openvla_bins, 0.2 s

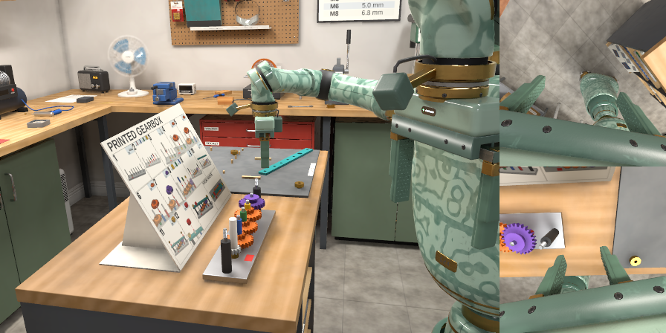R 40 -18 1187, 2 95 31, 2 -31 95, 53. L 195 45 469, 3 95 31, -34 -29 89, 110. Base. Camera 490, -3 -95 -31

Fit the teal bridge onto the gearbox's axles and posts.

128 128 129 128 129 127 122 128 128 128 128 128 128 255 128 128 128
